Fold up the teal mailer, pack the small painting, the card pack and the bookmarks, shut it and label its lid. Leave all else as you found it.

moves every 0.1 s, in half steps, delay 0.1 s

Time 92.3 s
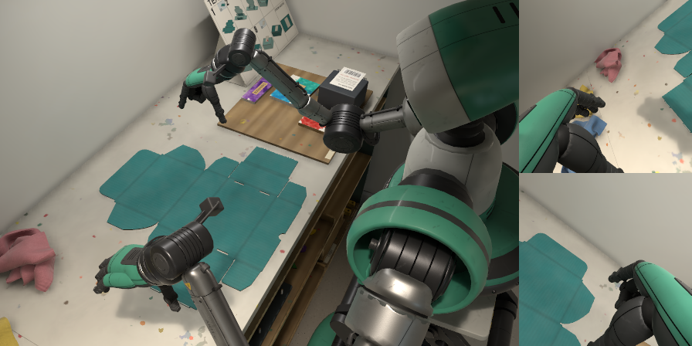C544 R469677482500600500411500545072t515488623i515606624m506543574r490540567l479539560e557682475 L458674356500600500589501454096t515512623i521394624m504397626r487395622l472396602e523681299

Rr500500499 Li495500500m501558464r502561474l505549500
Lm502542455r502553453l507562474
Li498500500m502518467r504528453l505541454
Lr502506474l503514463
Lm500502493r500501492
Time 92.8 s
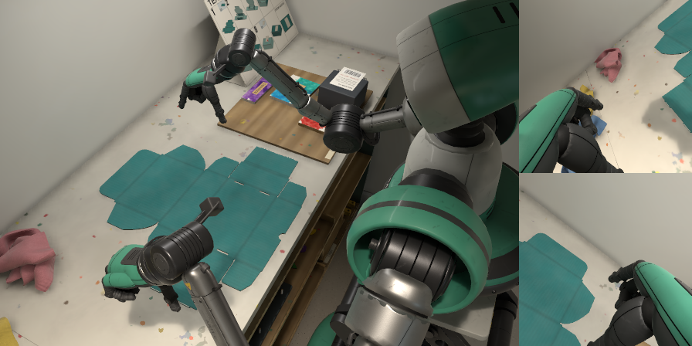C544 R469677482500600500411500545072t515488623i515606624m506543574r490540566l479539560e557682475 L458674356500600500589501454071t515512623i516395624m506456580r490460574l478462571e523681299

Lr500500495l501499493
R512508487t500505501i500496501e512510508 L505506512500508500500t500495501i500505501m500500497
R536528462501500502500t500510502i500490502e536526524 L514520538500522497500t500490502i500510502
R556546442t500512501i500489501e555534537 L521530558502532496500t500488501i500512501l500500499
R563550435500500503500t500511499i500487496e557534533 L522532566503536495500t500489499i500506500
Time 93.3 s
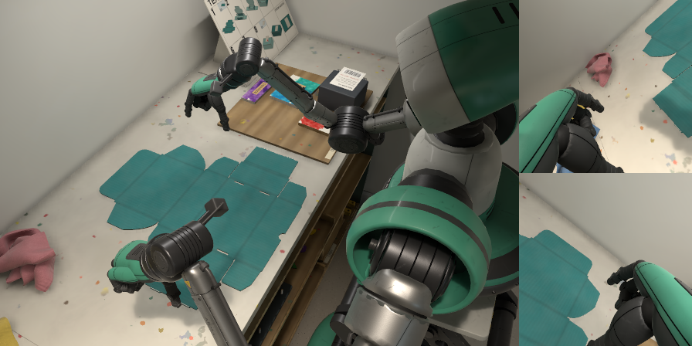C544 R474681477499600501411499545061t515495625i515598625m506543574r490540566l479539560e560685477 L460677362501600500583499444060t515505625i515402625m506457574r490460566l479461560e523682300

R563550435t500510494i500489491e553538510 L520532567503538495500t500496500i500504500
R562550434500500500500t500511487i500488484e549542492 L519532565503538495500t500497499i500504498
R561550432501500502500t501512488i500493493 L521532564503538495500t500496500i500504500
R562552434t500512498i501490498m500500498r500500498l500501498 L521532564503538495500t500488500i500510501m500500498r500499498l500500498
R560552435t499501496i500499496m501500500r500500499l500501500 L520530567503536495500t499500499i500500499m500499500r500499500l500501500
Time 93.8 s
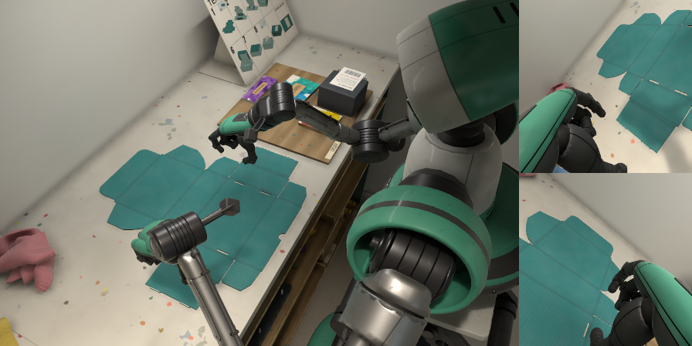C544 R491695458497600502411496545032t516515613i515579613m506543574r490540566l479539559e575695479 L466686379507600501558497419046t515495624i515411625m506457574r490460566l479461559e520683304

R559550436500500500500t499504496i500497498m500500499 L520530567503536495500m500500501l500500501
R559550436501500502500t501513493i501490497m500500498r500500498l500500499e552534474 L521530564503538495500m500500501r500500501
R559550436501498502500t501498496i500502497m500500501r500500501l500499501 L521530564503538495500t500502500
R560550435501498502500t501501500i501497496m500501500r500500499l500500499 L522530566503536495500
R562550437501500502500t500491499i499508498m500500502r500500502l500500501 L522530566503536497500
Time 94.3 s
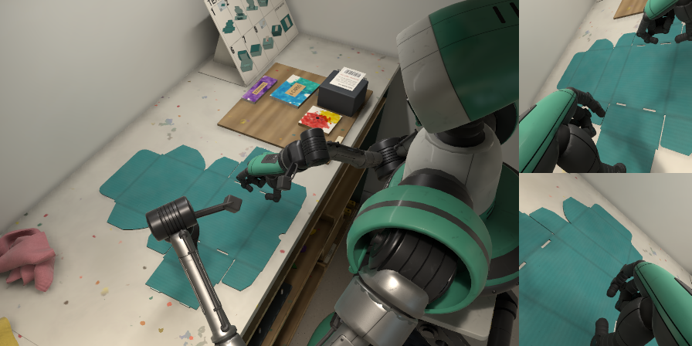C544 R508710439495600504411494545024t516520608i516574607m506544573r490540565l478539559e592706472 L473695399513599499523496403047t515495623i515411623m506456574r490459566l479461560e512686316

R549542447r500500501 L521532564503536497500
R525522474 L521532564503536495500
L522532566503536495500
L522532566503536495500
L522532566503536495500
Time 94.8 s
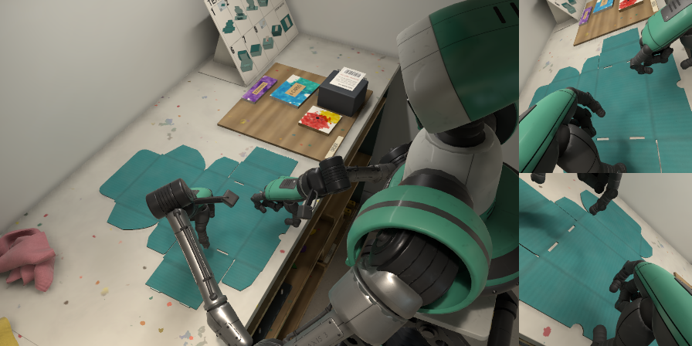C544 R515716432494600504411493545031t516515607i516579607m506543574r490540566l478539559e597708470 L480704417517598495488498401047t515495623i515411623m506456574r490459566l479461560e507689331

R500498500498500501500 L522530566502538496500
L523530564502538496500
R500500500500500500500 L522532563503536495500
L517526551502528496500
L509512526502514499500
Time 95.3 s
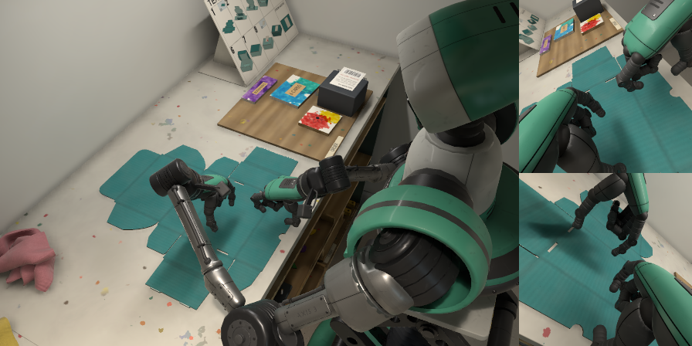C544 R515716432494600503411493545031t516515607i516579607m506543574r490540566l478539559e597708470 L486713433519598491455500411047t515495623i515411623m506456574r490459566l479461560e504689350

hold
hold
hold
hold
R499516493 L501534492
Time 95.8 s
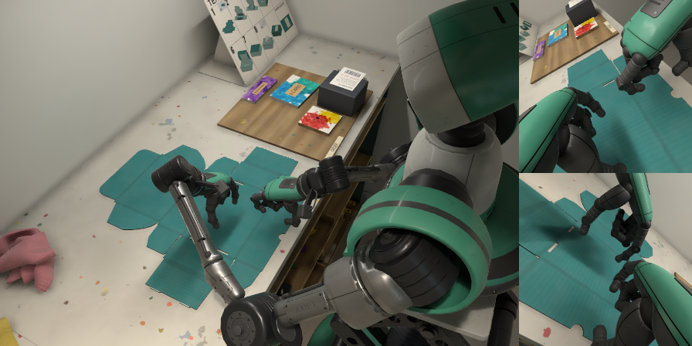C544 R515716432494600503411493545031t516515607i516579607m506543574r490540566l478539559e597708470 L486713434519598491454501411047t515495623i515411623m506456574r490459566l479461560e504689350

R497534487 L503566485
R497538490500498500500 L502562487
R496536498 L499540496
R497530503 L499522498t498500500
R497526503
